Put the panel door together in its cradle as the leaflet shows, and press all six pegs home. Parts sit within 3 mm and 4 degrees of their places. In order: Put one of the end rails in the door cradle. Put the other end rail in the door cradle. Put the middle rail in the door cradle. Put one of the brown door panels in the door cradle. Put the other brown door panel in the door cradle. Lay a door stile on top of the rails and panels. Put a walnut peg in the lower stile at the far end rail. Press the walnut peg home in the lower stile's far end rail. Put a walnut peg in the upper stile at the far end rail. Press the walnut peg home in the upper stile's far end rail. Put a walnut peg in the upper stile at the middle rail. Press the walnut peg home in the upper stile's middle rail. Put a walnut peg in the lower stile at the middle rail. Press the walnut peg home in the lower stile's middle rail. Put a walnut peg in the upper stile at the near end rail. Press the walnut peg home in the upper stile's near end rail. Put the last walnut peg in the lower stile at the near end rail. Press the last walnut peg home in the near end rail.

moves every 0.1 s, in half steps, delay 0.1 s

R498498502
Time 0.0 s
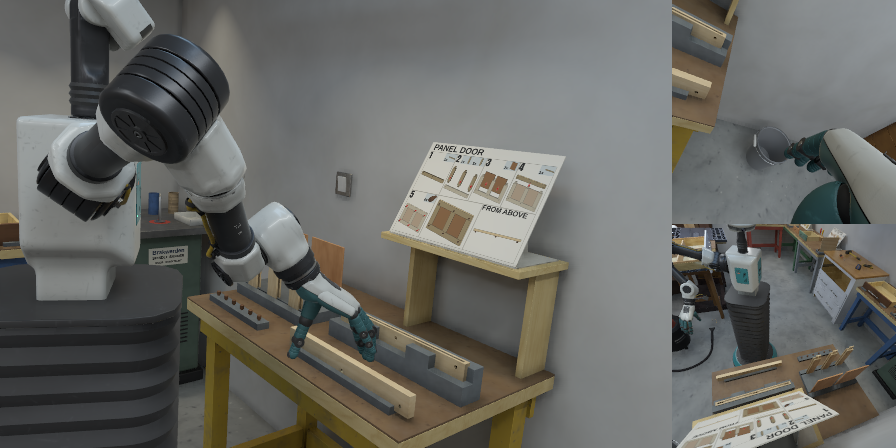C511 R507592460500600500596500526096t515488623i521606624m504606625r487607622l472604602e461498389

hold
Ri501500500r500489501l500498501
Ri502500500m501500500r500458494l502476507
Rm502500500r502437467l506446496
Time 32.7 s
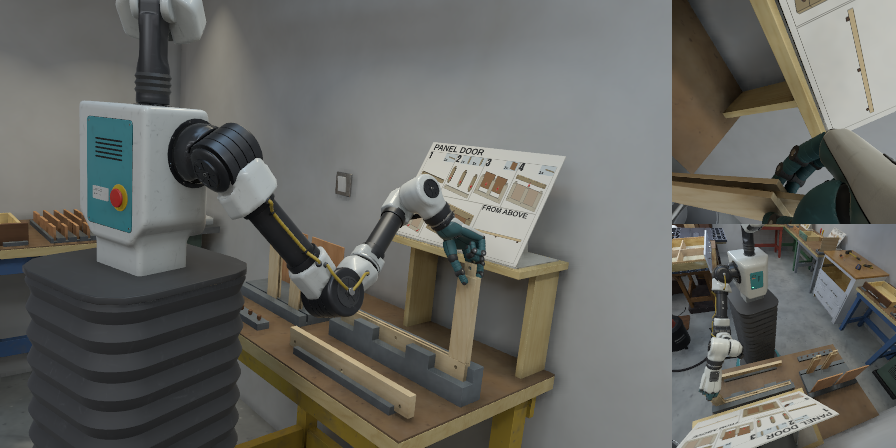C511 R582582554528587459577505563019t516529625i524563625m507562625r490543556l478542551e505584512

R489476510t500493499i500508500r500498506l500499503
R483460519r500499504l501498505
R467450534502500500500r500498504l500500503
R453454548507498503500r500498503l500500502
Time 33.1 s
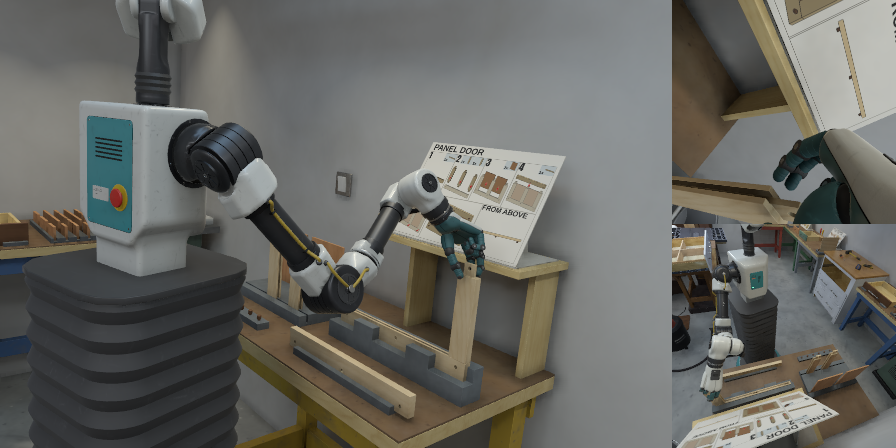C511 R581578556528587459577505563038t515520624i524573625m507573625r490541561l478540555e505582516

R437464563511498506500r500499503l500500502
R424476569515500508500
R418490568518500509500
R421500562518500509500r500501501l501500501
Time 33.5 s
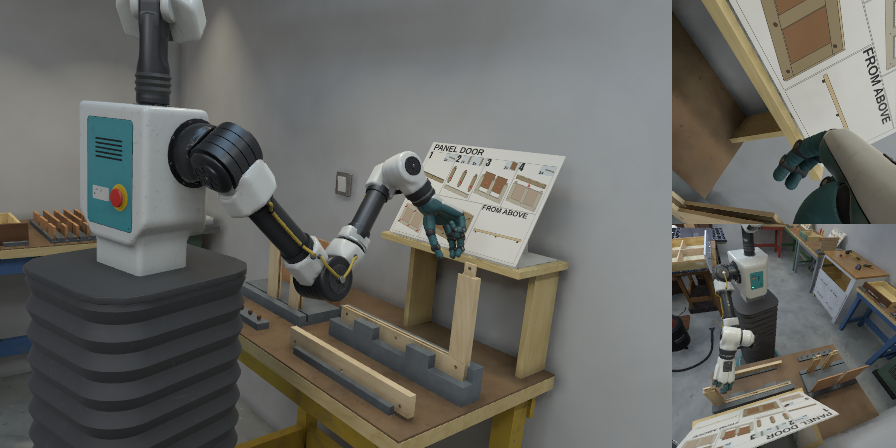C511 R569572568526590466577503564039t515520624i524574625m507573625r490539564l478540558e498581530

R431504552516500510500r500501501
R441506546513500508500r500501501
R452506538511500506500r500500501l500499501
R460506531509500507500r500500501
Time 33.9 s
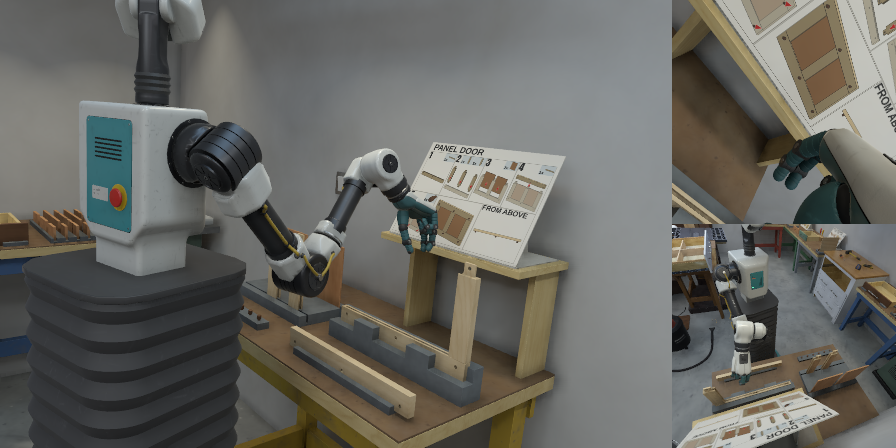C511 R554573580520595476577500564039t515519624i524574625m507573625r490540565l479540559e486582539

R476502516
hold
hold
hold
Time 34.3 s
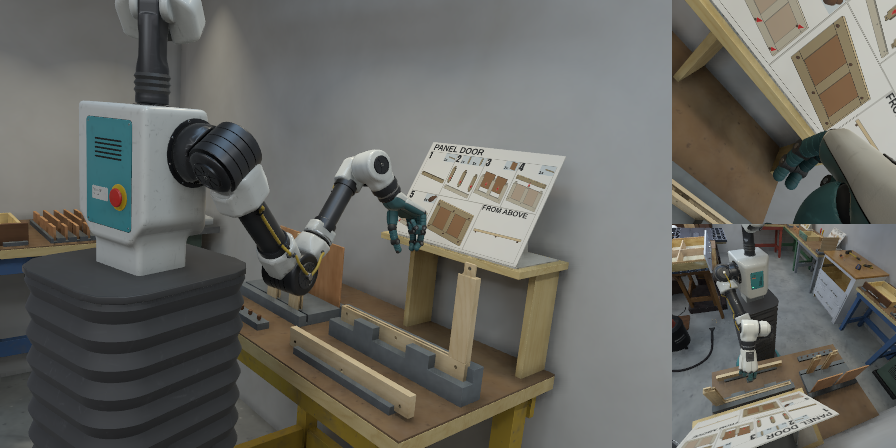C511 R549574584517597480577500564039t515519624i524574625m507573625r490540566l478539560e482582542

hold
hold
B501504500
B502511500
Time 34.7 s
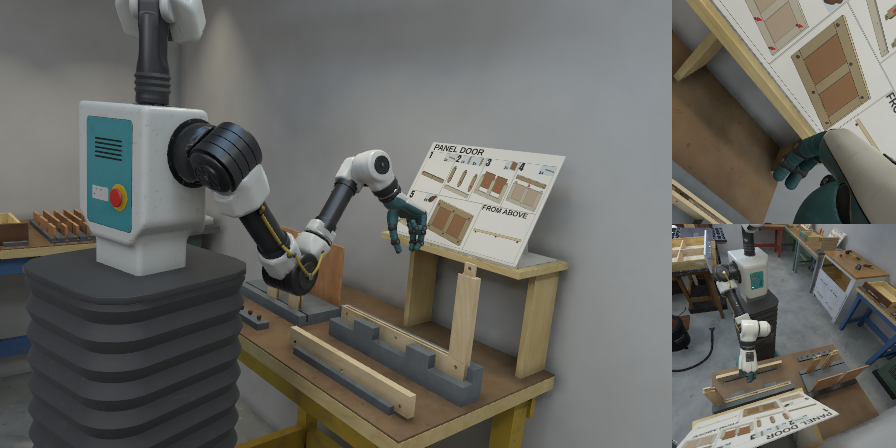C511 R549574584517597480577500564039t515519624i524574625m507573625r490540566l478539560e482582542

B504519500
B506527500
B508535499
B509541499
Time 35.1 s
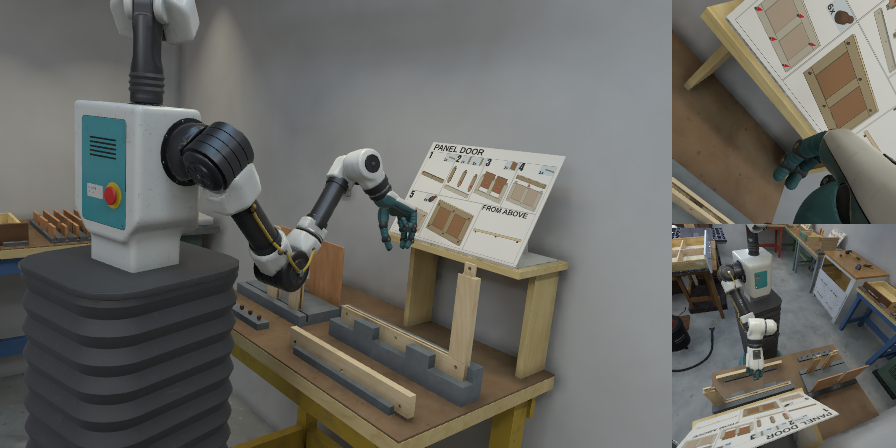C511 R543574591517597480576500564039t515519624i524574625m507573625r490540566l478539560e476582548

B510547500
B511552500
B512558499
B513562499
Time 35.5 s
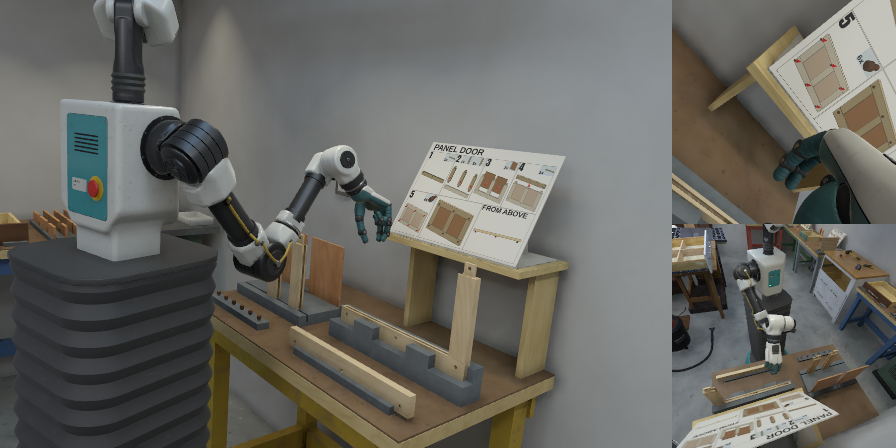C511 R528574607517597480577500564039t515519624i524574625m507573625r490540566l478539560e462582563

B514564500
B514566500
B515568500
B515568499
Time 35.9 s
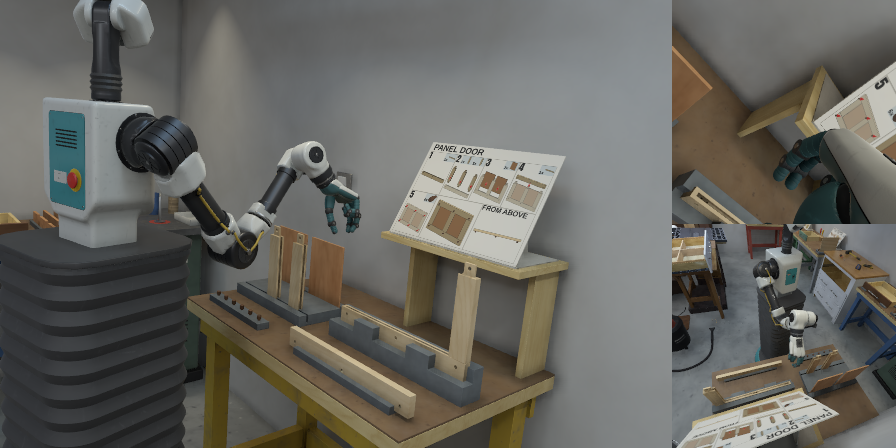C511 R507574629517596480577500564039t515519624i524574625m507573625r490540566l478539560e442582584

B514568499
B514566500
B514562500
B513560499
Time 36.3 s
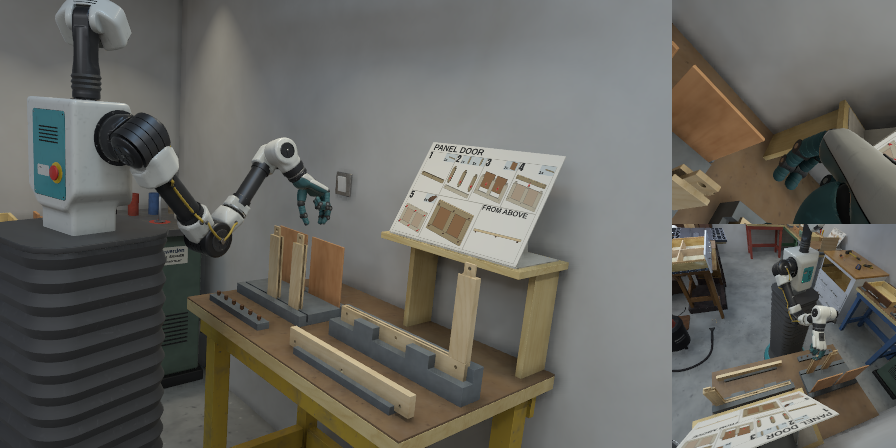C511 R487574651517597480577500564039t515519624i524574625m507573625r490540566l478539560e422582606

B512556499
B511551500
B509545500
B508538500
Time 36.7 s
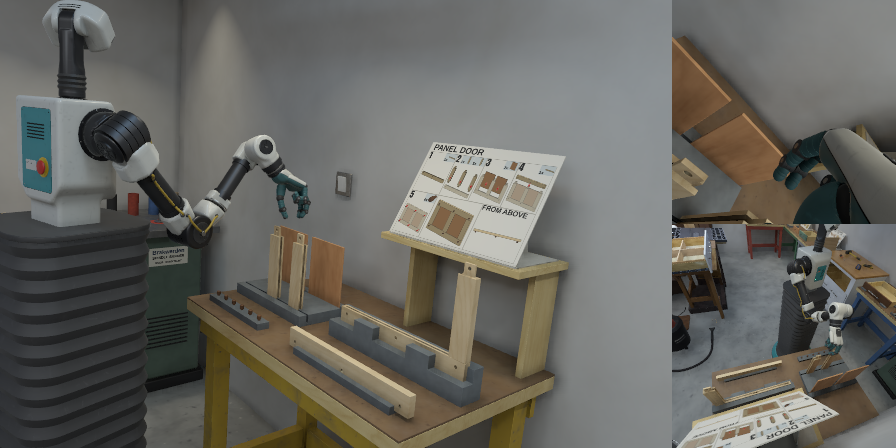C511 R470574669517596480577500564039t515519624i524574625m507573625r490540566l478539560e405582624

B507531499
R501498496 B505524499
B503517500
B502509500
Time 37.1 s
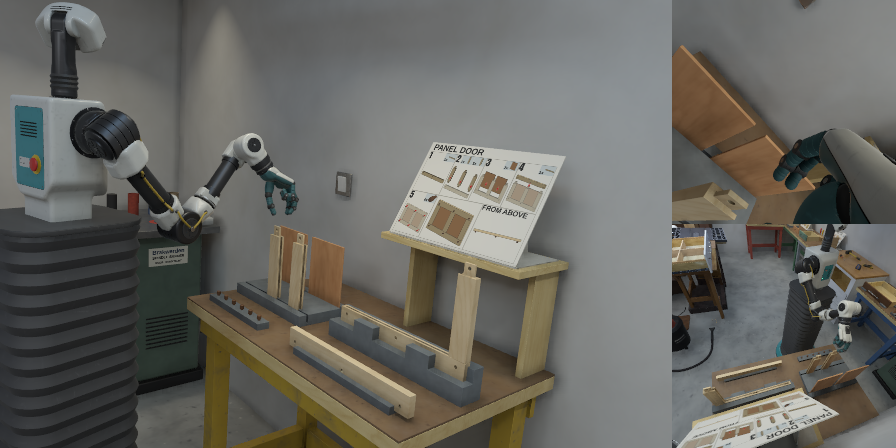C511 R461574678517596480577500564039t515519624i524574625m507573625r490540566l478539560e395582635

hold
hold
hold
hold
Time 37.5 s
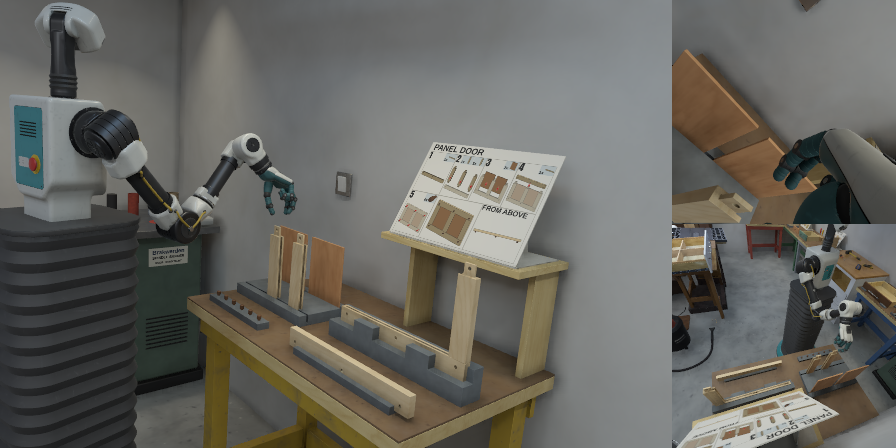C511 R461574679517597480577500564039t515519624i524574625m507573625r490540566l478539560e393582637

hold
hold
R498512498
R501528496
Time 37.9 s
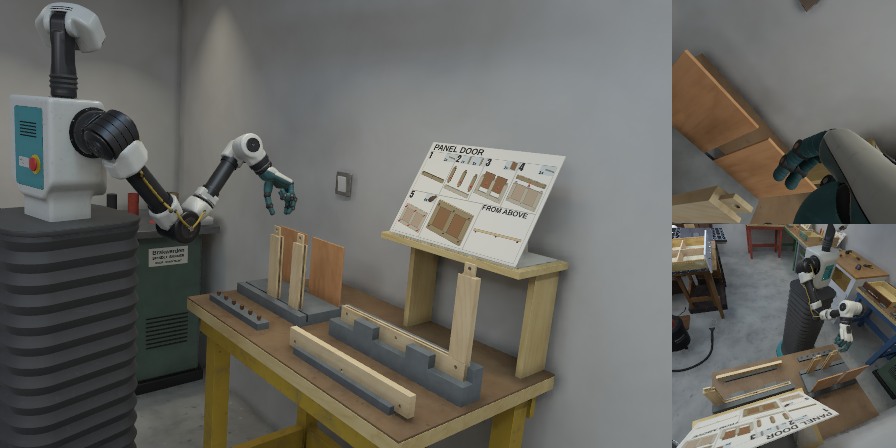C511 R461574679517597480577500564039t515519624i524574625m507573625r490540566l478539560e393582637

R501542496
R497546496
R496552499
R496552501
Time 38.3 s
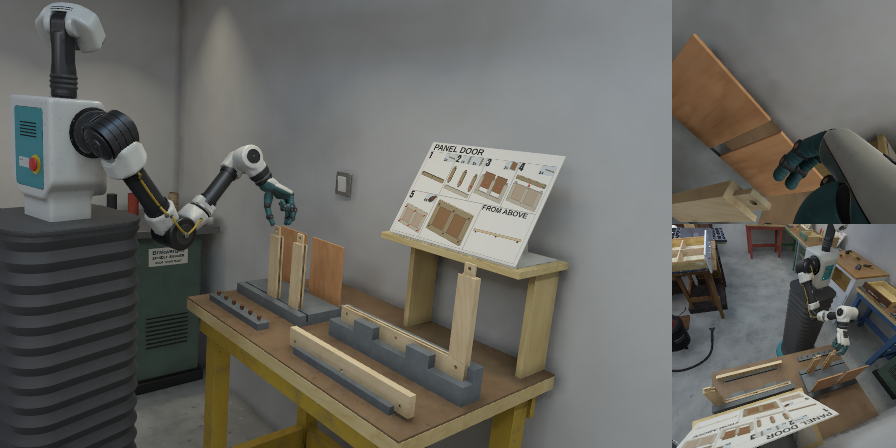C511 R461584678516597480577500564039t515519624i524574625m507573625r490540566l478539560e391586633

R498548500
R500540498
R500530498
R498520500
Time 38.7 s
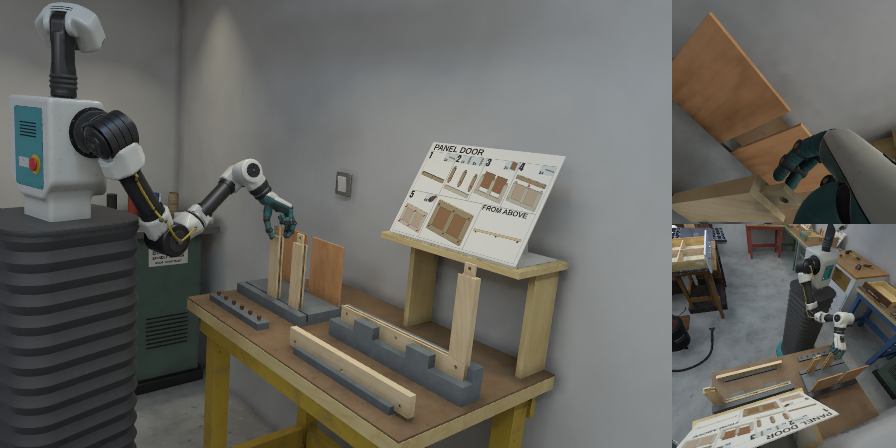C511 R461594678517597480577500564039t515519624i524574625m507573625r490540566l478539560e388590628

R498510500
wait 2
R496496501
hold
Rt500504500i500496500m499496500
hold
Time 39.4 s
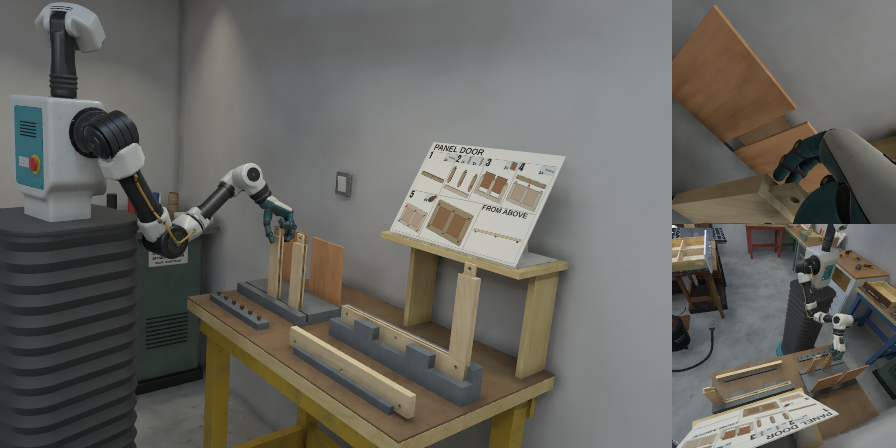C511 R462596679517597480577500564039t515519624i524574625m507573625r490540566l478539560e387591627

Rt499504500i500496500m500496500
Rt499503500i500496500m500496500
Rt500503500i500496500m500496500
Rt500503500i500496500m500496500
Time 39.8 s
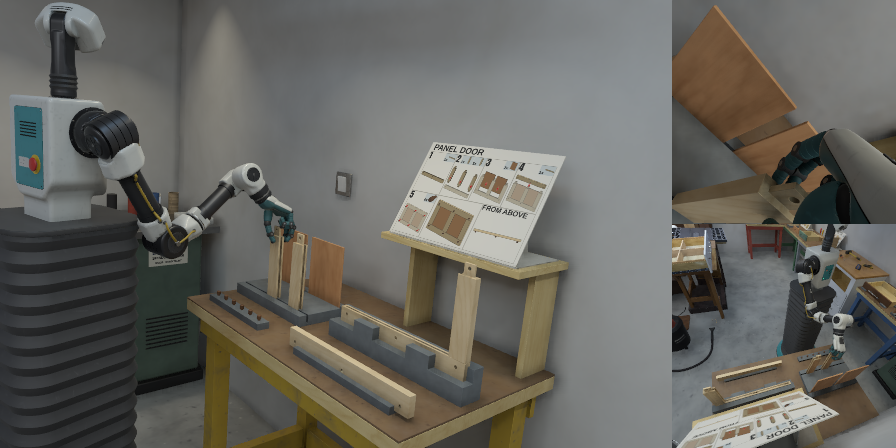C511 R462596679517597480577500564030t515524624i524569625m506569625r490540566l478539560e387591627

Rt500503500i500496500m500496500
Rt500503500i500496500m500496500
Rt500503500i500496500m500496500
Rt500498500i500496500m500496500
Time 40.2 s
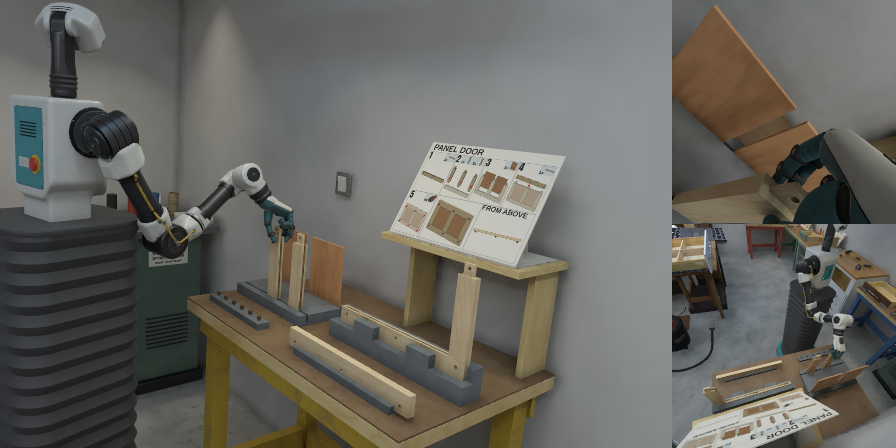C511 R462596679517597480577500564021t515527624i524564625m506563625r490540566l478539560e387591627

Ri500496500m500496500
Ri500495500m500495500
Ri500495500m500495500
Ri500495500m500495500
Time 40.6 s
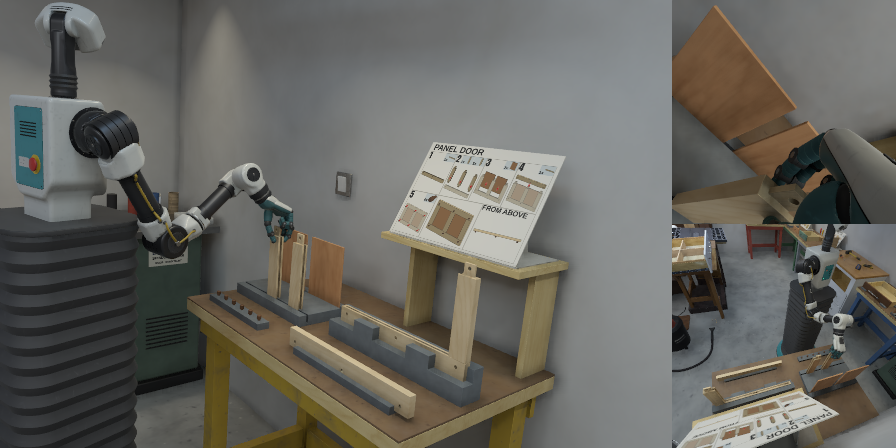C511 R462596679517597480577500564018t515525624i524559625m506559625r490540566l478539560e387591627

Ri500495500m501500500
Rt500506499i499499499m500499499
Rt501512498i499498498m500498498r500501498l501500498
R498494498t501516496i498496497m499494497r500500497
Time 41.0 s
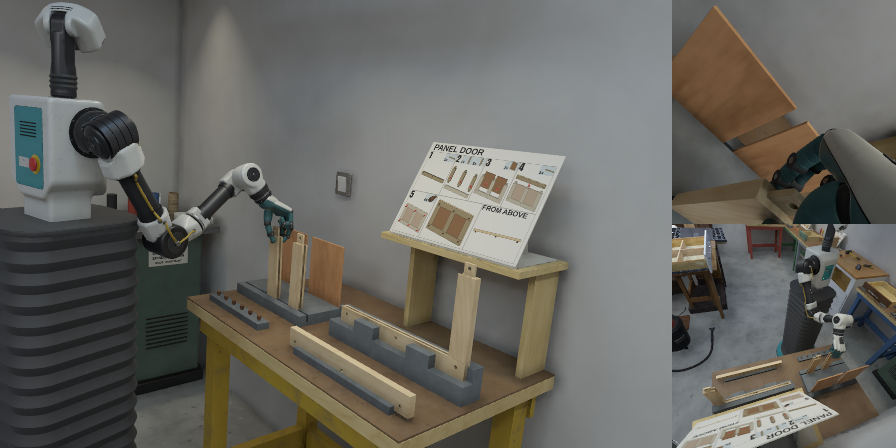C511 R462596679517597480577500564017t515524624i524555626m507556625r490540566l478539560e387591627

R498472498t501514497i499494498l501501497
R498444498i499492498m499493497r500500497
R507418495502498498500r500500497l501500497
R520404489504498497500r500500497l500500498
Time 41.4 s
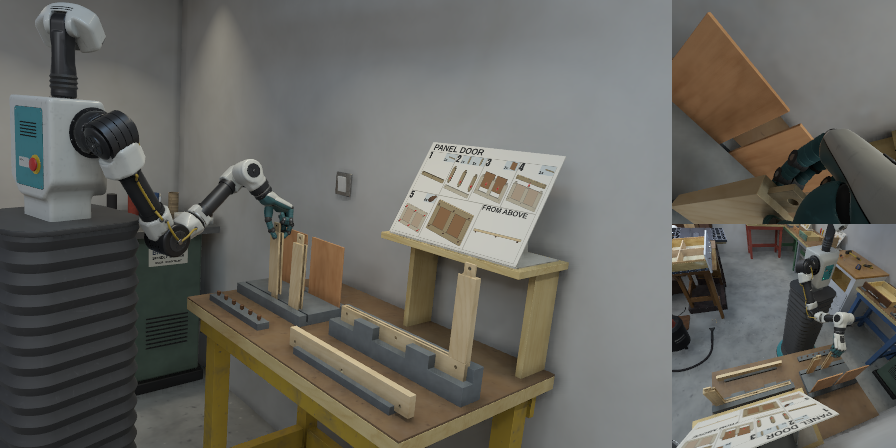C511 R462592678517597480577500564014t515527624i524557626m506556625r490540563l479540557e388590629

R550406470505498495500
R575416451507498493500r500500497l500500498
R593430434505498493500
R597442423r500501497l500501498
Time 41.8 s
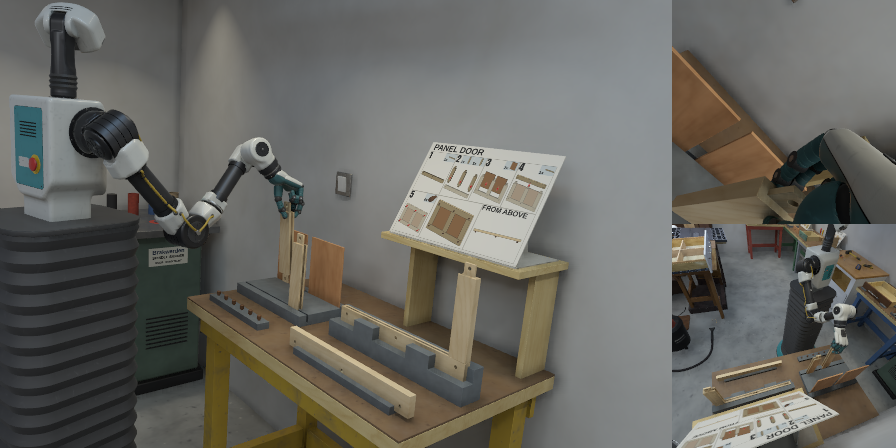C511 R472574673520596483576495565014t515526624i524556626m506556625r490540560l479540554e404583627

R598452417498500498500
R600460415496500501500
R598468407494502503500r500501499l500501498
R597478399495502505500
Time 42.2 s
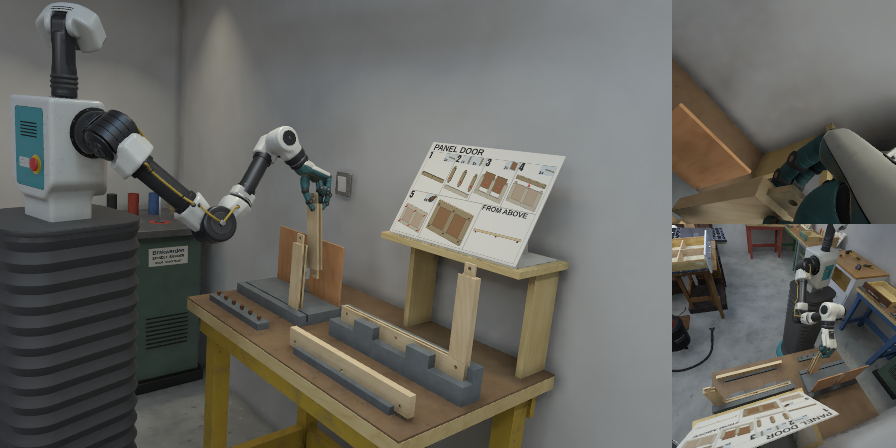C511 R493564656521596483575495565014t515526624i524556626m506556625r490541557l478541552e426574609

R592488396497502505500
R585498399497502505500r499501499
R569516416498502502500
R552532437500502502500
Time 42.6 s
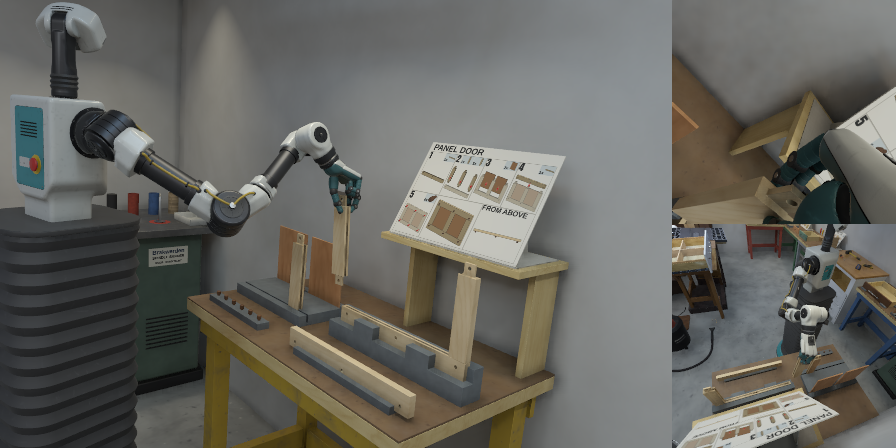C511 R513562635517596479577501564014t515526624i524556626m506556625r490542556l478541551e437562589

R528542463
R511542482500500500500
R501526496
hold
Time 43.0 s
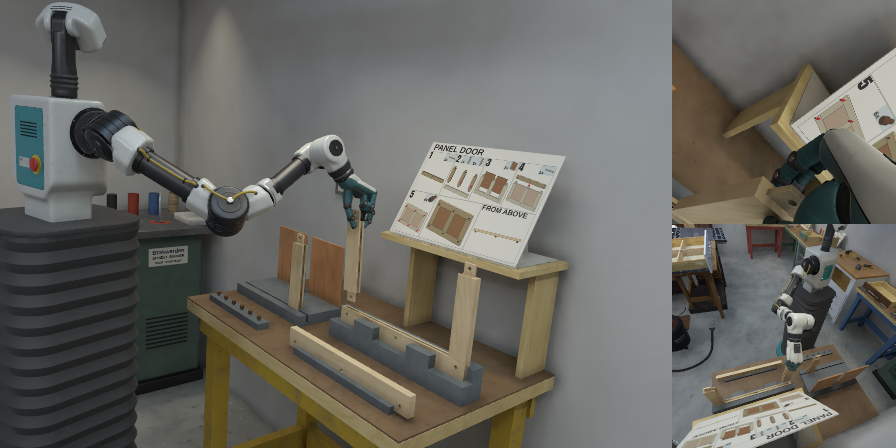C511 R521571626515597479577502564014t515526624i524556626m506556625r490542556l478541551e438560579

R496496501
hold
hold
R498500500502500502500
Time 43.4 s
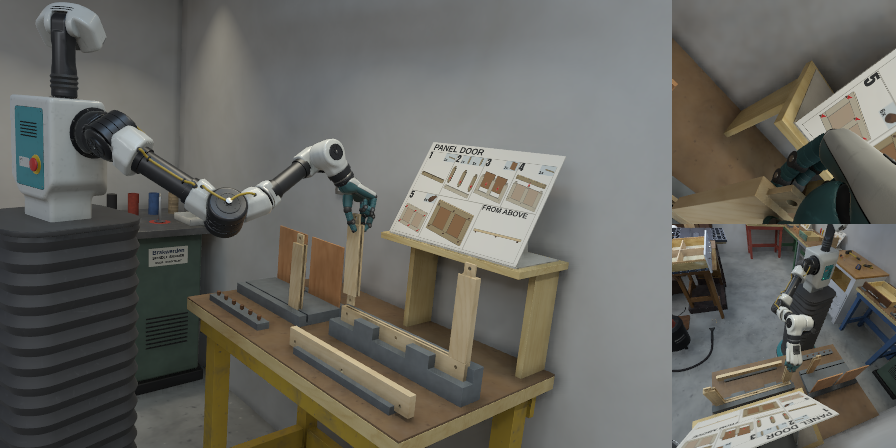C511 R521572626515596479577502564014t515526624i524556626m506556625r490542556l478541551e437560579

R500504500504500501500
R500504500504500501500
R500502500504500501500
R498500502504500501500
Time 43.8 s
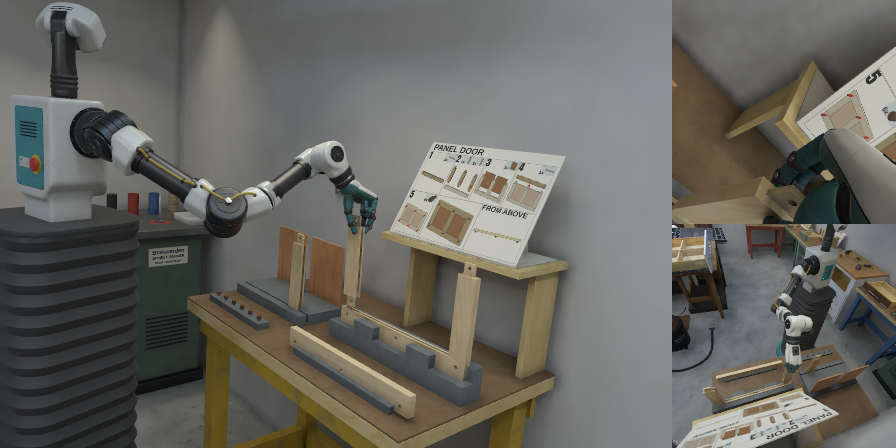C511 R522574626515597481577501564014t515526624i524556626m506556625r490542556l478541551e437560578

hold
hold
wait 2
R496496499
R496498499i498492497m500494498r500501500
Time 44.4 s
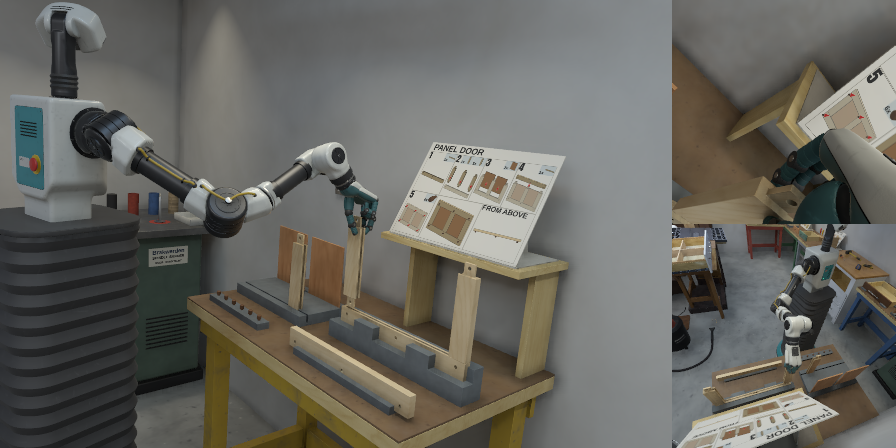C511 R522574626514597483577500564014t515526624i524556626m506556625r490542556l478541551e437560577

R496502501
R496504501
R496504501
R496502501
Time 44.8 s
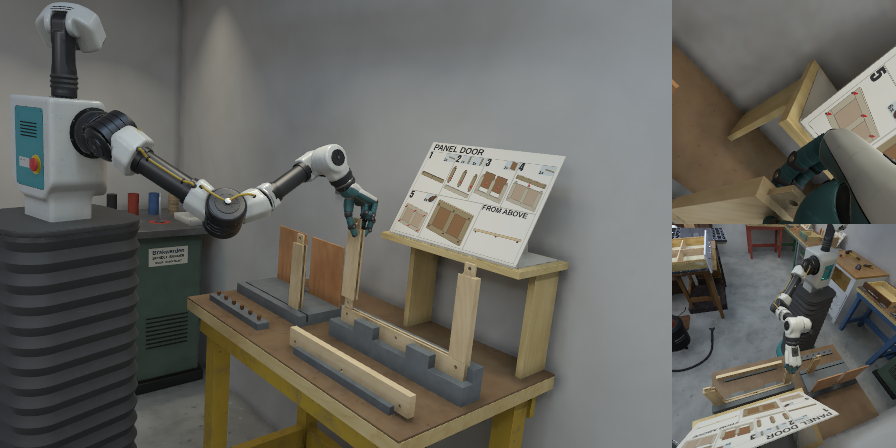C511 R522576626514597483577501564014t515526624i524556626m506556625r490543556l478541551e437560577

R494502503
R495504505
R495506505
R498496500
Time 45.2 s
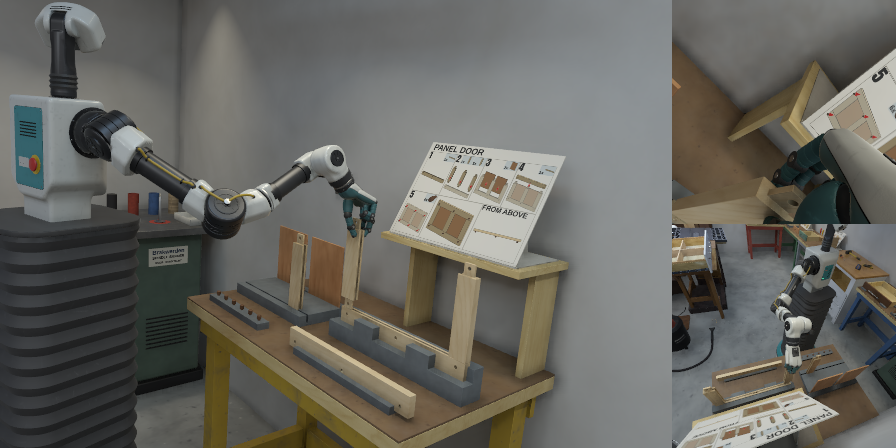C511 R522576627514597483577500564014t514526624i524555625m506556625r490543556l478541551e437561577

R498496500
hold
hold
hold
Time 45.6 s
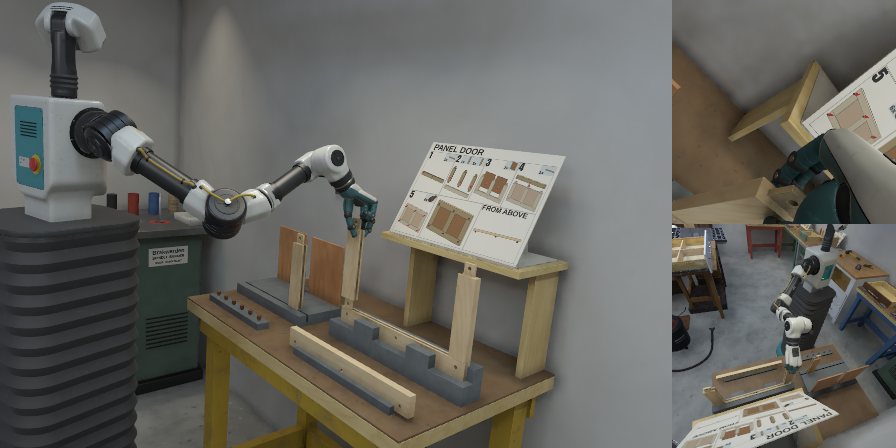C511 R522576627514597483577500564014t514526624i524555625m506556625r490543556l478541551e437561577

hold
R496496501
R496494501
R496490501
R498488498502502498500
R499488496501504496500
hold
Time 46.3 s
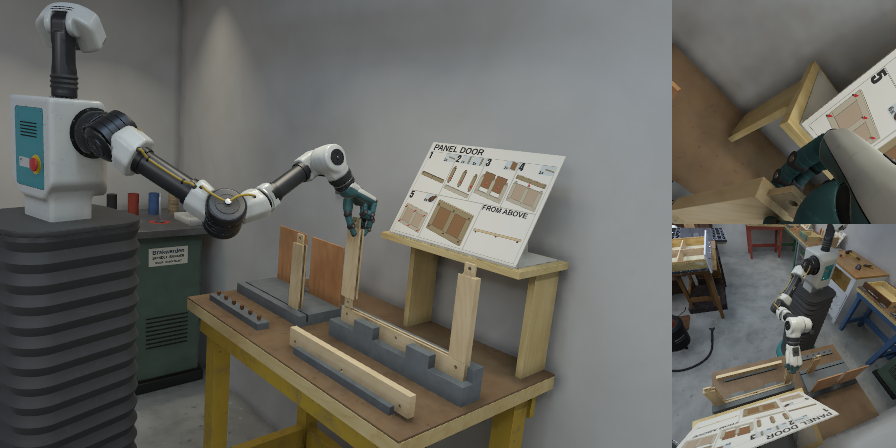C511 R522575627514598483577500563014t514526624i524555625m506556625r490543556l478541551e437560577

R498492498
hold
hold
hold
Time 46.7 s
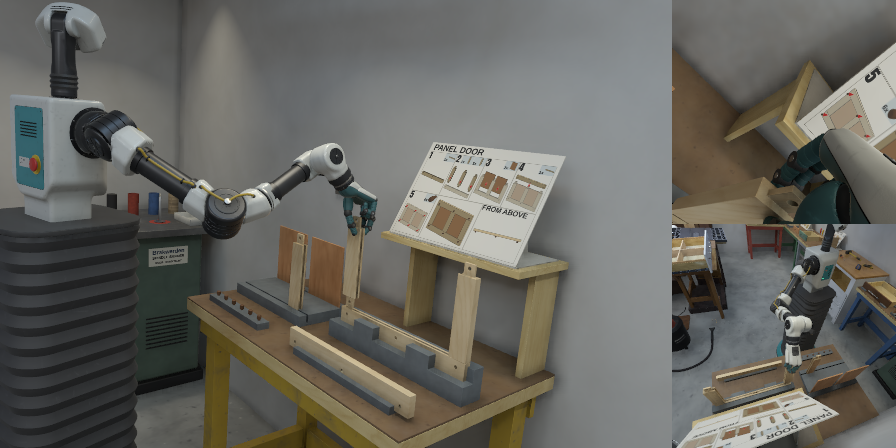C511 R522574626515597483578499562014t514526624i524555625m506556625r490543556l478541551e437560577

R498496498
R500496498498502500500
R500498498
R498500500
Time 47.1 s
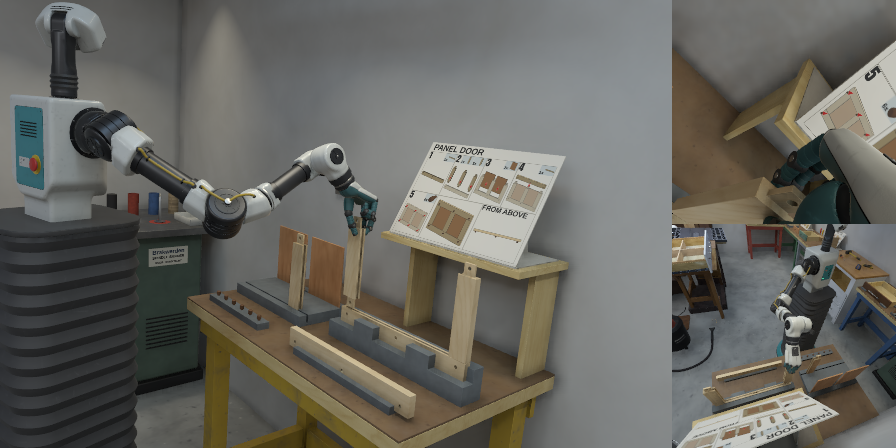C511 R522575626515597482579499562014t514526624i524555625m506556625r490543556l478541551e437560577

R496504499
R496504499
R496502501
R496502503
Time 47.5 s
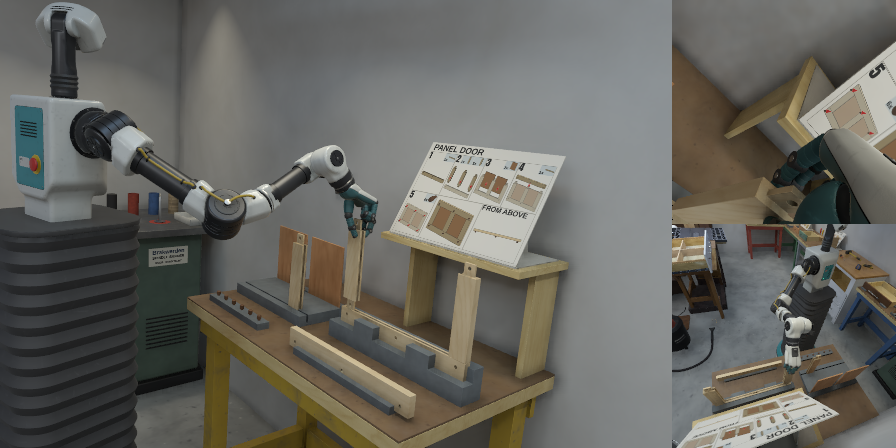C511 R523576626515597482579500562014t514526624i524555625m506556625r490543556l478541551e437561577

R494502503
R492500503
R494500503
R496502503
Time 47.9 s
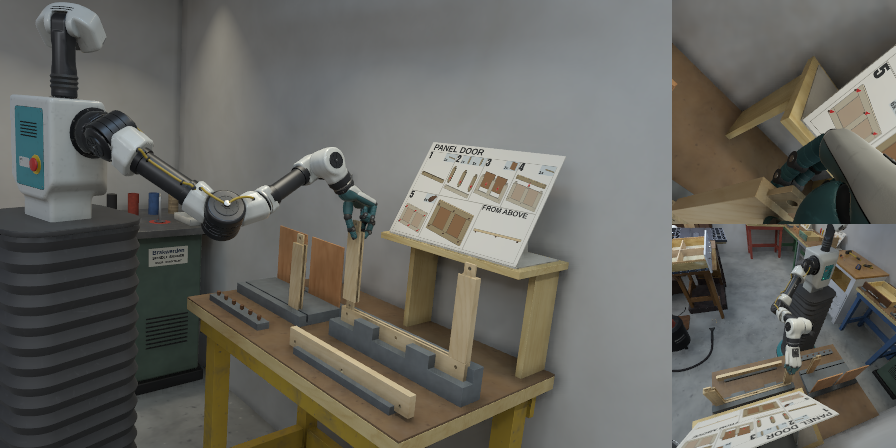C511 R522577627515597482579500562014t514526624i524555625m506556625r490543556l478541551e436562577

R498504500
R498504500
R496506501
R496506501
